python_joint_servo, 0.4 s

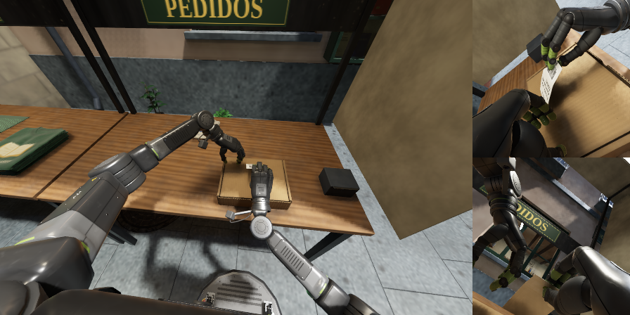R joints 9 13 -50 101 88 48 -83, 486 -19 980, 94 6 -34, 34 1 94, 0, tips 15 42 123, 20 53 125, 4 53 125, -12 46 120, -27 50 109. L joints 66 25 -64 65 94 -71 -56, 544 84 947, -1 -1 -100, -7 100 -1, 39, tips 15 -20 125, 21 -74 126, 4 -74 125, -12 -75 121, -27 -77 109. Torso joints 369. Base. Camera 74 10 1463, 69 8 -72, 11 -99 0
right.servo_j([0.159, 0.221, -0.868, 1.760, 1.538, 0.832, -1.445])
right.gripper.move(0.000)
right.move_thumb(0.015, 0.042, 0.123)
right.move_index(0.020, 0.053, 0.125)
right.move_middle(0.004, 0.053, 0.125)
right.move_ring(-0.012, 0.046, 0.120)
right.move_little(-0.027, 0.050, 0.109)
left.servo_j([1.144, 0.435, -1.111, 1.134, 1.644, -1.245, -0.983])
left.gripper.move(0.039)
left.move_thumb(0.015, -0.020, 0.125)
left.move_index(0.021, -0.074, 0.126)
left.move_middle(0.004, -0.074, 0.125)
left.move_ring(-0.012, -0.075, 0.121)
left.move_little(-0.027, -0.077, 0.109)
torso.move(0.369)
base.move(0.000, 0.000, 0.000)

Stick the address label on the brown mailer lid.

right.servo_j([0.166, 0.210, -0.883, 1.694, 1.490, 0.854, -1.388])
right.move_thumb(0.017, 0.056, 0.118)
right.move_index(0.020, 0.041, 0.120)
right.move_middle(0.005, 0.048, 0.122)
left.servo_j([1.141, 0.416, -1.109, 1.122, 1.647, -1.245, -0.997])
left.move_thumb(0.016, -0.020, 0.124)
left.move_index(0.021, -0.074, 0.125)
left.move_middle(0.004, -0.074, 0.126)
